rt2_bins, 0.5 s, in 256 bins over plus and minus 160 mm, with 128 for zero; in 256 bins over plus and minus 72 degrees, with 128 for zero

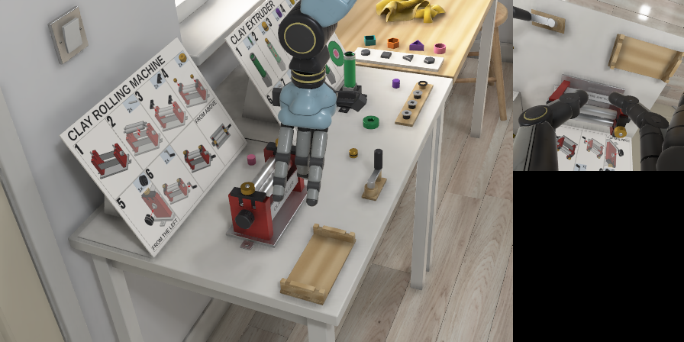R 694 -139 158, 5 -3 -100, 24 97 -2, 31, tips 0 -28 175, 30 125 157, 0 26 178, -30 125 157. Base. Camera 706 915 917, 7 -80 -59, -100 -1 -9

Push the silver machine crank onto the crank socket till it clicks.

0 64 90 110 136 169 206 202 128 128 128 128 128 128 128 128 128 128 128 128 128 128 128
